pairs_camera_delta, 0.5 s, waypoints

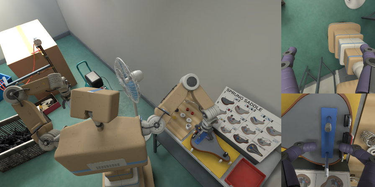R 427 288 1162, 10 62 77, -65 -55 53, 40, tips 0 -29 130, 0 28 130. L -464 88 1184, 6 63 77, 99 -14 3, 126, tips 0 75 146, 0 -74 147. Base. Camera 1203, -7 -63 -77

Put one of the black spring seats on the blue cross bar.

R: position x=-24 y=-52 z=+2 rotation rx=-0.4 ry=-4.7 rz=-5.1 grip=+6 thumb thumb_x=+0 thumb_y=-3 thumb_z=+0 index index_x=+0 index_y=+3 index_z=+0 | L: position x=+0 y=+0 z=+0 | base forward=+0 left=+0 turn_left=+0.0
